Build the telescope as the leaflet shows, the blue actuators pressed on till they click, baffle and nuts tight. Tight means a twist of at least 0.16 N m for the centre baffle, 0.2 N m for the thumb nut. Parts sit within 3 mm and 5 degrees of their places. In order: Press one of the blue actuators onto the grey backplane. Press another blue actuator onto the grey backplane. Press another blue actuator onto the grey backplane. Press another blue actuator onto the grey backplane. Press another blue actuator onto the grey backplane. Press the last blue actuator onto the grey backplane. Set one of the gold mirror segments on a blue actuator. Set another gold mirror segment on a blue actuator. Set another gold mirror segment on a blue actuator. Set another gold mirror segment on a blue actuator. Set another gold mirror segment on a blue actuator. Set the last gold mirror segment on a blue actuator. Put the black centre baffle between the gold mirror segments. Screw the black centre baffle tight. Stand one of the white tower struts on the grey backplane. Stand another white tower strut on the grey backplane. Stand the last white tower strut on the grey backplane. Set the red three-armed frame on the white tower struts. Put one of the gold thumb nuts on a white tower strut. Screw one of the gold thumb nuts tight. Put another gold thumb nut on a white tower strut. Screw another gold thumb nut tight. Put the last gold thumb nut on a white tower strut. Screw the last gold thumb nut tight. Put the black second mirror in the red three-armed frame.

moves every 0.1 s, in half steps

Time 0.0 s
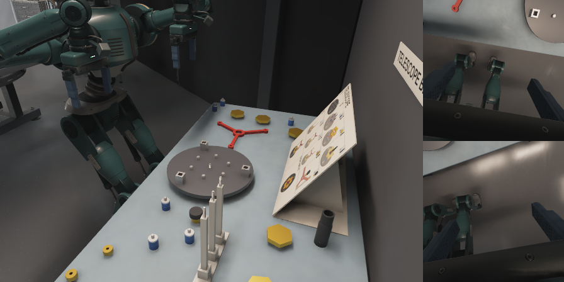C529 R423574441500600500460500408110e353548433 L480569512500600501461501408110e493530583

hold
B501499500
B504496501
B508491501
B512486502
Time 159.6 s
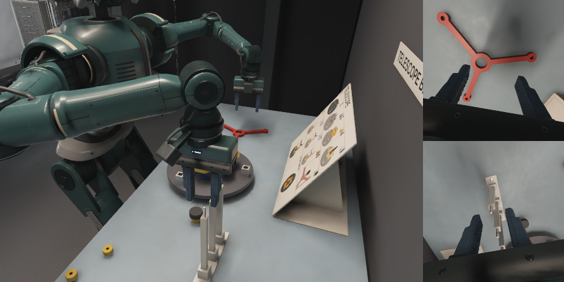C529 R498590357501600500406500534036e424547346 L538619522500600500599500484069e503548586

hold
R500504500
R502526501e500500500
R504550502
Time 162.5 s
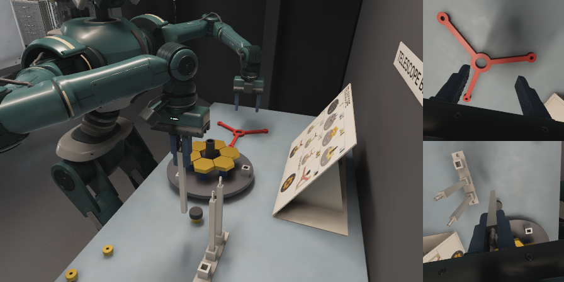C529 R486588388500600499406500534011e422544346 L538619522500600500599500484069e503548586

R485496614
R485502614
R486506612501500498500
R486508612
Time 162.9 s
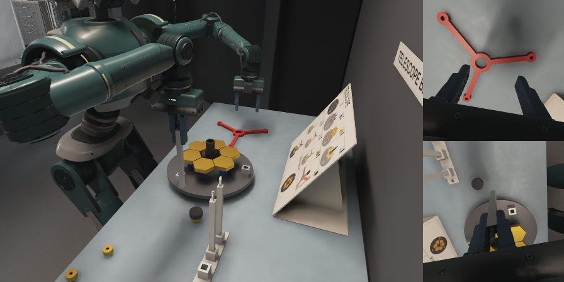C529 R482589411500600499406501534011e436541350 L538618522500600500599500484069e503548586

R485508610
R485510599e577480542
R488508569
R491506542
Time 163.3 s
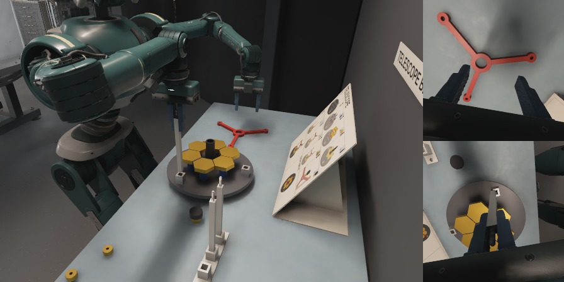C529 R480590428500600499406500534011e452538358 L538618522500600500599500484069e503548586

R496504518
hold
hold
hold
R499502497
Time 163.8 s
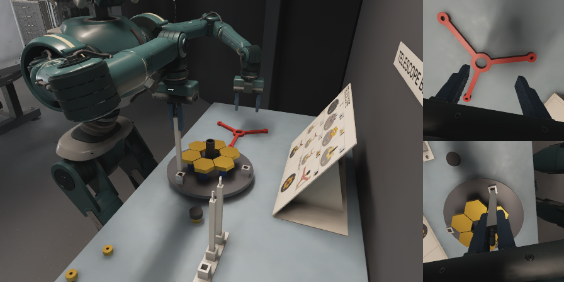C529 R479591430500600500406500534011e453538360 L538619522500600500599500484069e503548586

R500506496
R500512496
R501520498
R500524500
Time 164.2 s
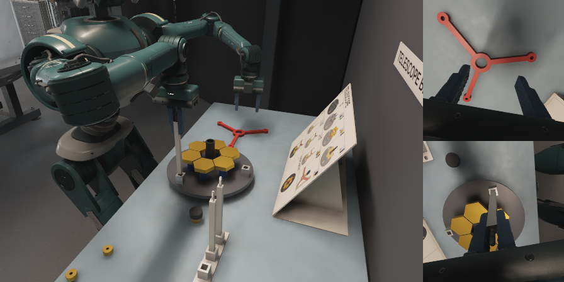C529 R479594430500600500406500534011e453539359 L538619522500600500599500484069e503548586

R499522502
R500512500
R500506500
hold
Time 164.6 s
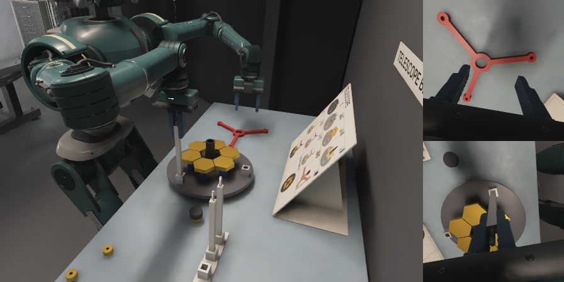C529 R479596430500600500406500534011e453541359 L538619522500600500599500484069e503548586

R500500500
R500500500
R500510500
R500520500
R500526500
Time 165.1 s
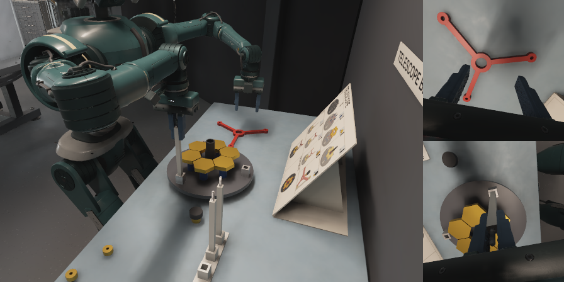C529 R479598430500600500406500534011e454542359 L538619522500600500599500484069e503548586

R500524500500500500519
R498516499
hold
R500500500
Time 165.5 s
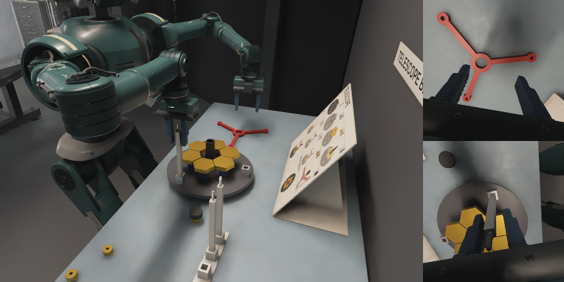C529 R479602430500600500406500534030e454544359 L538619522500600500599500484069e503548586

hold
hold
hold
R500472500
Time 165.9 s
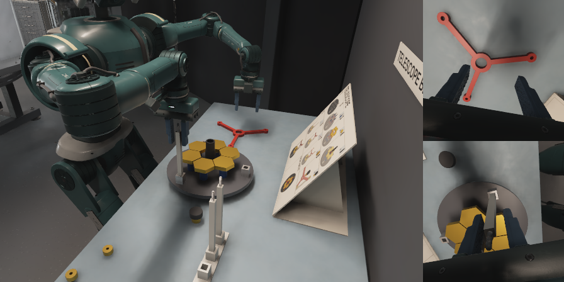C529 R479602430500600500406500534030e454544359 L538619522500600500599500484069e503548586

R499444497500500500506
R497438488
R494450471
R496464441e440488468
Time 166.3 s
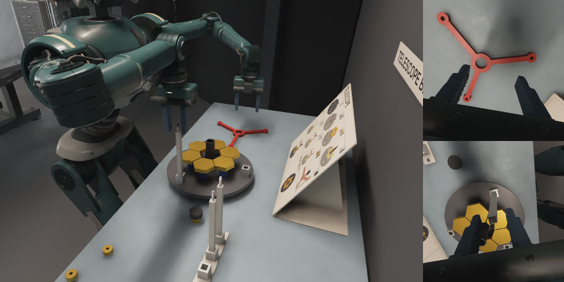C529 R478591427500600500406500534036e450539357 L538619522500600500599500484069e503548586

R506472415
R520478399
R536484398
R548490401499500502500
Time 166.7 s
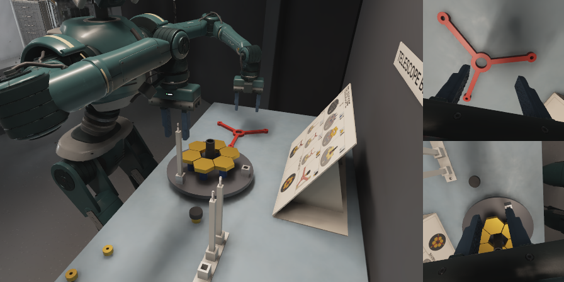C529 R481586410500600500406500534036e435541350 L538618522500600500599500484069e503548586

R555492404
R559498406
R560504404
R557510405e498502499
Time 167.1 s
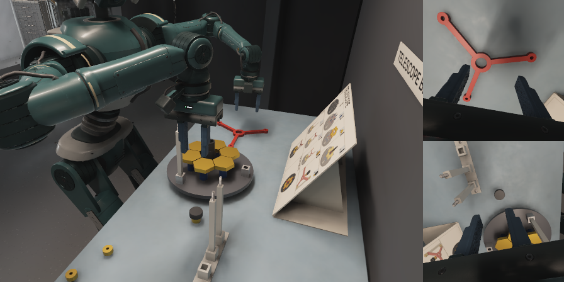C529 R494585388500600501406500534036e431543348 L538619522500600500599500484069e503548586

R550516406
R536520417498500499500
R522522433
R510514463
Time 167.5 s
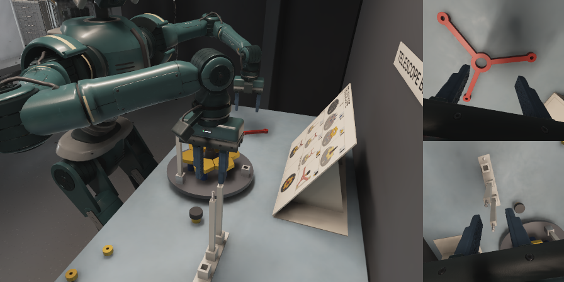C529 R502589371500600501406500534036e431545348 L538619522500600500599500484069e503548586

R504506486
hold
R500500500
R500504500
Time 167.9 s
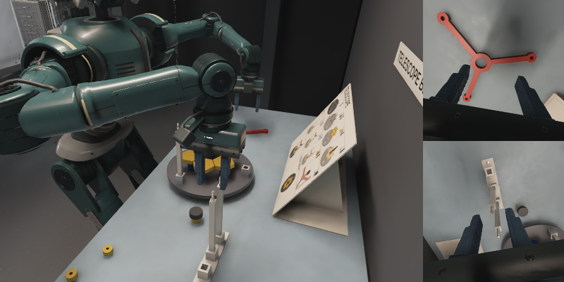C529 R503590369500600500406500534036e431545348 L538619522500600500599500484069e503548586

R501526503
R502550505
R501564503
R502562501
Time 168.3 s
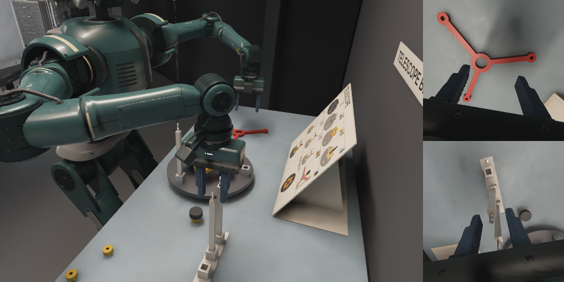C529 R503600369500600500406500534036e431548348 L538619522500600500599500484069e503548586

R500558500
R500550500
R500528500
R500510500
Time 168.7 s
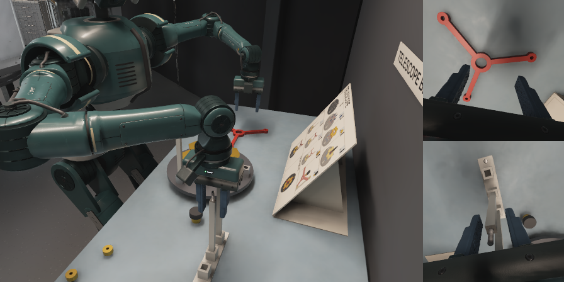C529 R503608369500600500406500534036e431551347 L538619522500600500599500484069e503548586

hold
R500500500500500500464
hold
hold
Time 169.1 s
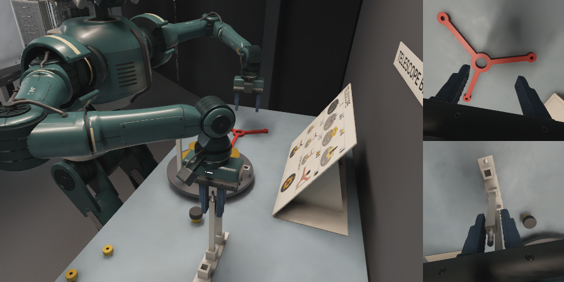C529 R503608369500600500406500534018e430552347 L538619522500600500599500484069e503548586

hold
hold
hold
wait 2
R500472500
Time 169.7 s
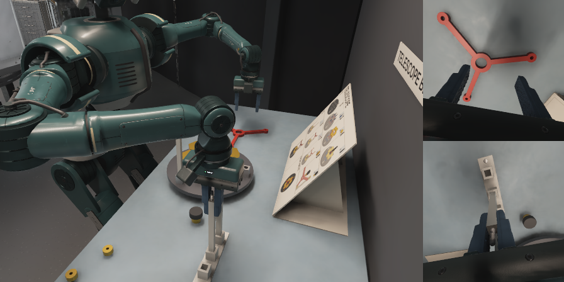C529 R503608369500600500406500534011e430552347 L538619522500600500599500484069e503548586

R503444499
R513432500
R530436501e530468512
R553444514e554470521
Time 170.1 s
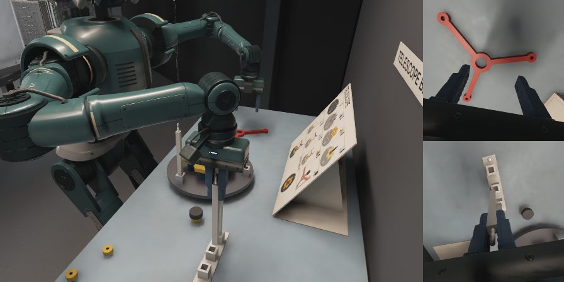C529 R505597369500600500406500534011e433547348 L538618522500600500599500484069e503548586

R565456530
R564470558
R553478582
R536484598
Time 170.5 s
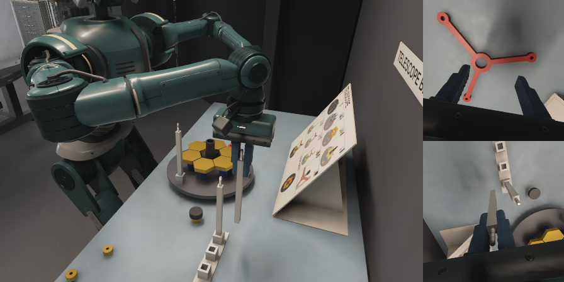C529 R519589381500600500406500534011e448543355 L538619522500600500599500484069e503548586

R523492603
R515498606
R511500606e545490536
R510502608e545488541
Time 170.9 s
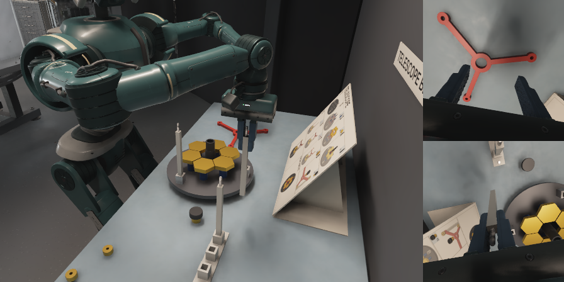C529 R522588403500600500406500534011e459541363 L538618522500600500599500484069e503548586

R509504605
R512506607501500498500
R515508606
R519510597
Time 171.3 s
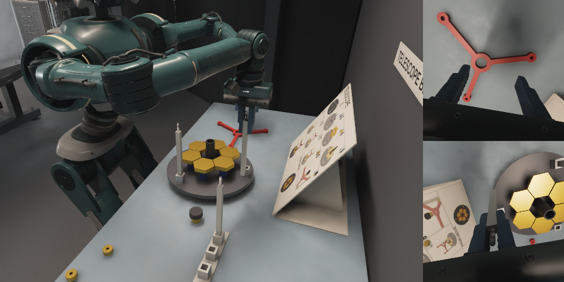C529 R524589425500600500406500534011e469540373 L538619522500600500599500484069e503548586

R522510587
R517506563
R509504537
R505502513
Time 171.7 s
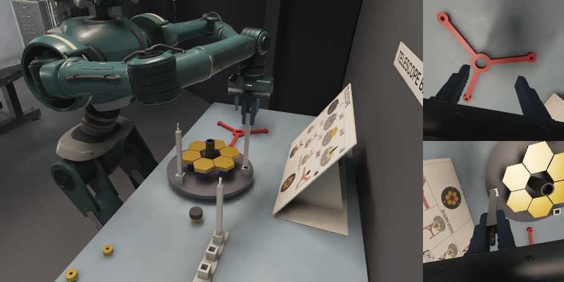C529 R528590439500600500406500534011e476541383 L538619522500600500599500484069e503548586

hold
hold
hold
R500504504
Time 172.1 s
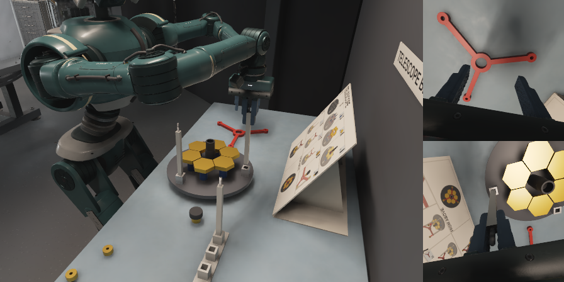C529 R528591439500600500406500534011e476541384 L538619522500600500599500484069e503548586

R501506507498500499500
hold
R499504502
R500510500
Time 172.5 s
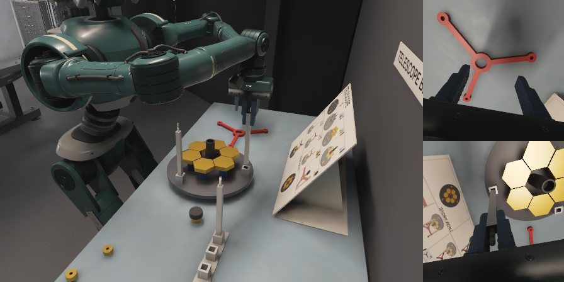C529 R528592440500600500406500534011e477541384 L538619522500600500599500484069e503548586

R501520498
R501524498
R500522500
R500512500
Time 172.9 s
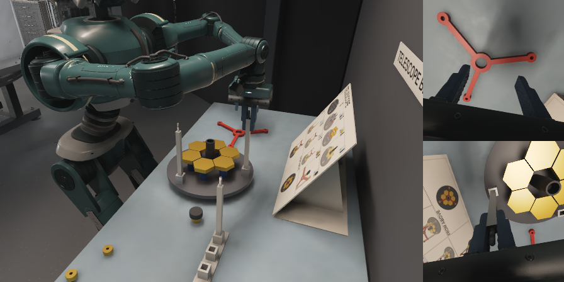C529 R528596440500600500406500534011e477543384 L538619522500600500599500484069e503548586

hold
R500500500
hold
R500502500
R500510500
R500520500
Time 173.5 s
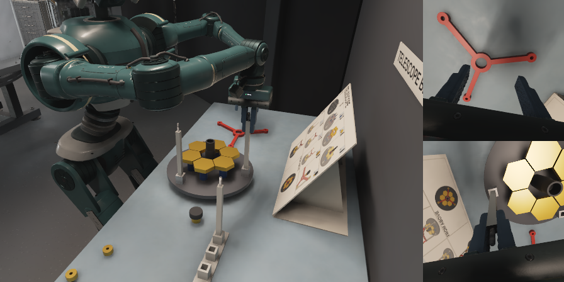C529 R528597440500600500406500534011e477544384 L538619522500600500599500484069e503548586

R500526500
R500524500500498500519
R500516500
R500506500500500500500
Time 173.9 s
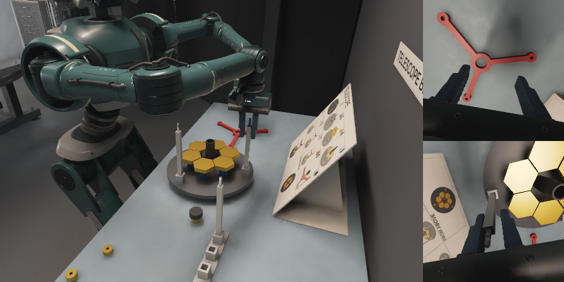C529 R528602440500600500406500533027e477546384 L538619522500600500599500484069e503548586

hold
hold
hold
hold
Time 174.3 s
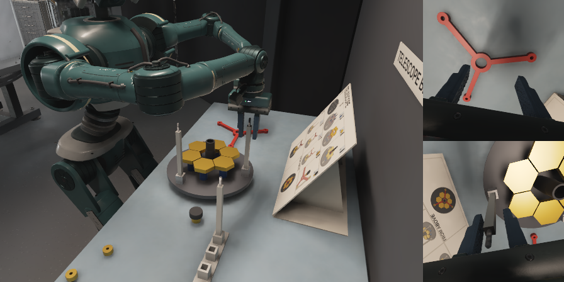C529 R528602440500600500406500534030e477546384 L538619522500600500599500484069e503548586

R500474500
R499450497500500500506
R495440491
R490446478
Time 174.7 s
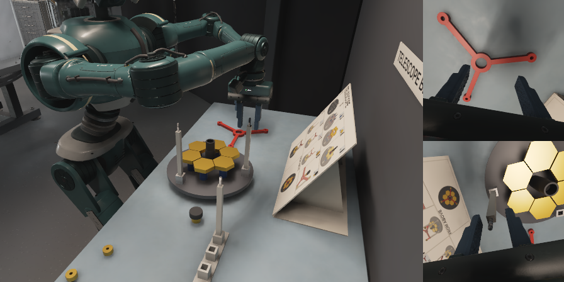C529 R527592439500600500406500534036e477542383 L538619522500600500599500484069e503548586

R482458452
R474470428
R466480412
R464486406
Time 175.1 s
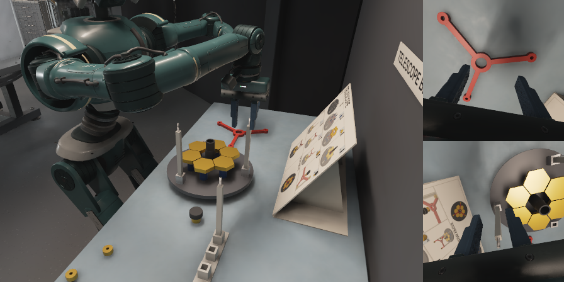C529 R522587423501600500406501533036e469540373 L538619522500600500599500484069e503548586

R464492406501500503500
R463496404e436498442
R461502403
R461508403
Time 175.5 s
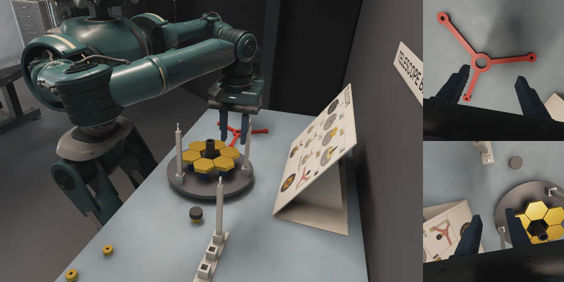C529 R514586403500600500406500533036e455540360 L538619522500600500599500484069e503548586

R463514404
R467516405
R474514418
R481510436
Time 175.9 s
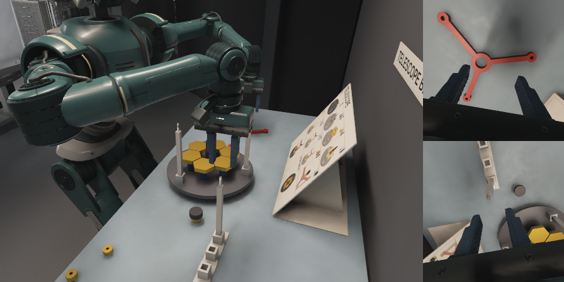C529 R508589384500600500406500533036e441544352 L538618522500600500599500484069e503548586

R490504465
hold
hold
hold
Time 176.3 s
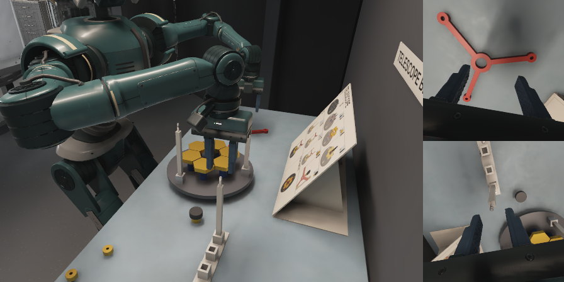C529 R507589382500600500406500533036e439544350 L538619522500600500599500484069e503548586

R500500500
R500504500
R498526499
R498552499
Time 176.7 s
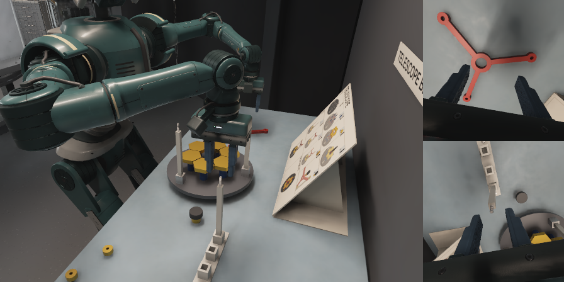C529 R507593381500600500406500534036e438545350 L538619522500600500599500484069e503548586

R498566499
R500564500
R500558500
R500550500
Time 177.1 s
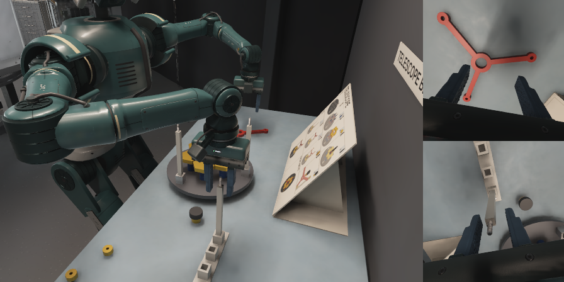C529 R507606381500600500406500534036e438550350 L538619522500600500599500484069e503548586

R500530500
R500510500
hold
R500498500500500500464
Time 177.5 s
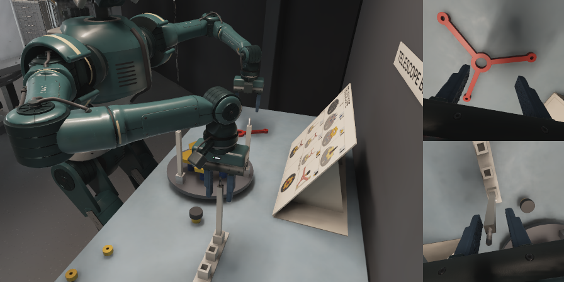C529 R507608381500600500406500534035e438552350 L538619522500600500599500484069e503548586

hold
hold
R500500500
hold
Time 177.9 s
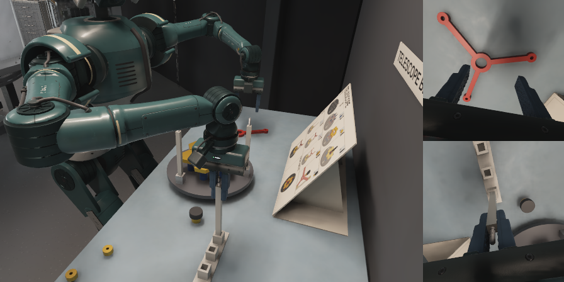C529 R507608381500600500406500534011e438552350 L538619522500600500599500484069e503548586

hold
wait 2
R500472500e500484500
R498444504e502470501 Le497502501
R494430517
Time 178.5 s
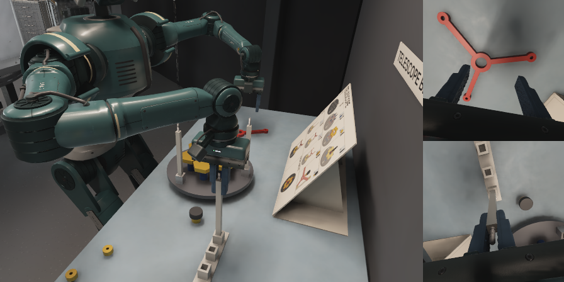C529 R507602382501600500406500534011e438548350 L539618521500600500599500484069e503547586

R487436534
R479442559
R471454581
R469462596
